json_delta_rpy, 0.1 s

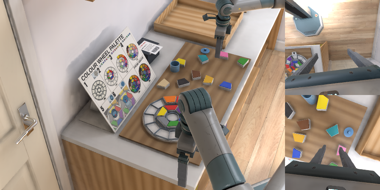R 521 -475 78, 0 1 -100, 8 -100 -1, 56. L 404 446 334, 0 0 -100, 0 100 0, 128. Base. Camera 236 1160 1302, 29 -67 -68, -93 -38 -3

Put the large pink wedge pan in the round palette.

{"right": {"position": {"x": -2.2, "y": -7.9, "z": -6.7}, "rotation": {"roll": 0.2, "pitch": 0.0, "yaw": -0.4}}}
